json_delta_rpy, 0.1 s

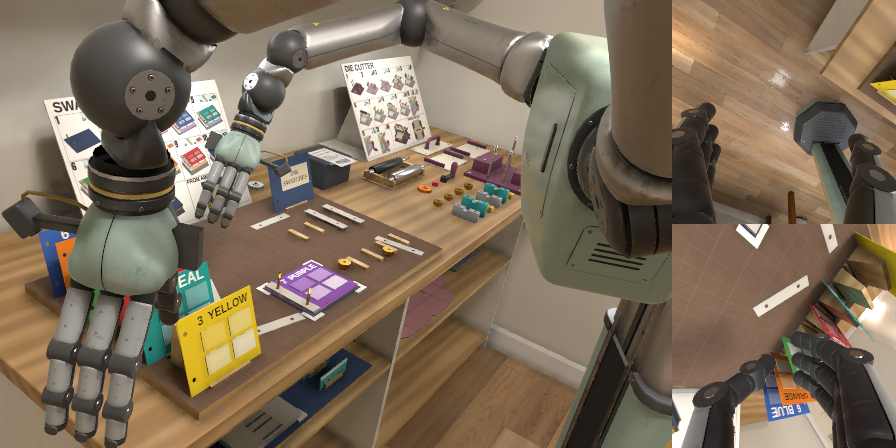R 607 -134 146, 16 50 -85, -27 85 45, 15, tips 0 -18 145, 23 16 146, 0 15 147, -23 15 147. L 494 403 269, 0 0 -100, 0 -100 0, 126, tips 0 76 145, 23 -74 147, 0 -74 147, -23 -74 147. Base. Camera 307 786 610, 9 -90 -43, -98 -16 14

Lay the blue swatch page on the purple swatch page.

{"right": {"position": {"x": 27.0, "y": -2.6, "z": 0.8}, "rotation": {"roll": 3.3, "pitch": -5.4, "yaw": 4.5}}}
